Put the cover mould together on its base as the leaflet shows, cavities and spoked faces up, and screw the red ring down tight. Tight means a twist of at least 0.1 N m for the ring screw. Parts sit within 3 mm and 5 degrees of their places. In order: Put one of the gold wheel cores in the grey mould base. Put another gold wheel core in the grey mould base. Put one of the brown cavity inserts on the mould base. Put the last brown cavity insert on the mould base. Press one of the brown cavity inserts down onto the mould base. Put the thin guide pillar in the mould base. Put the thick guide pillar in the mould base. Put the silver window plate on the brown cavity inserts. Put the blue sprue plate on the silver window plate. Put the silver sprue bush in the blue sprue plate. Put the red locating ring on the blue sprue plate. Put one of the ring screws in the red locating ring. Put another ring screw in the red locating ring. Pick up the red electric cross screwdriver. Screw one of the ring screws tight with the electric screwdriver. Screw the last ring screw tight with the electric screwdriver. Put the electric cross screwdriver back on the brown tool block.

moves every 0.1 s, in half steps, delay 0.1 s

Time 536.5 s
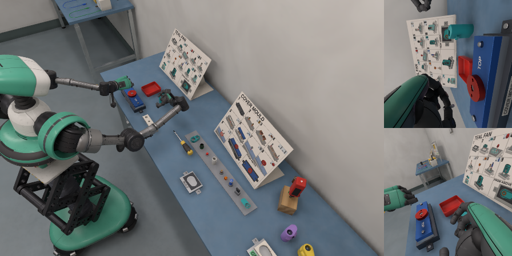C551 R452778525418557507509500600030t516516607i516578608m506544574r490540566l479539560e431754441 L400778561489558581403510480000t517463606i520448608m507456567r490458560l478460555e297745533

R503500510 L502504502520530502500
R503498508500498500500 L502504502522530500500
R500500504500498500500 L502506500522530498500
L502508500520530498500
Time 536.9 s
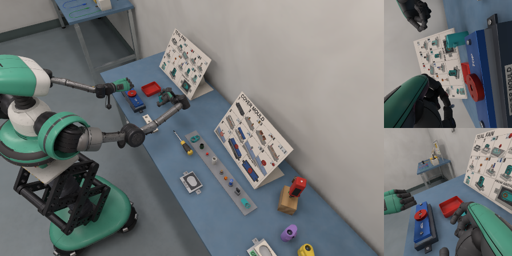C551 R453778526418557506507500600030t516516607i516578608m506544574r490540566l479539560e431752443 L401779562504546588401511499000t517463606i520448608m507456567r490458560l478460555e292745534

L500508502520530498500
L502508502522530498500
L502512502522530498500e474498503
L502512504522530496500
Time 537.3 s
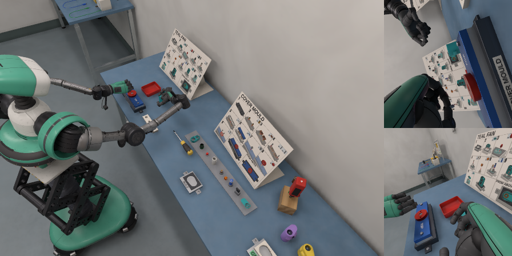C551 R453778527418557506507500600030t516516607i516578608m506544574r490540566l479539560e431751443 L403780562526531591403510524000t517463606i520448608m507456567r490458560l478460555e284745534

L503514506520528494500
L502516504520526494500
L500518504517522492500
L500518504513520491500
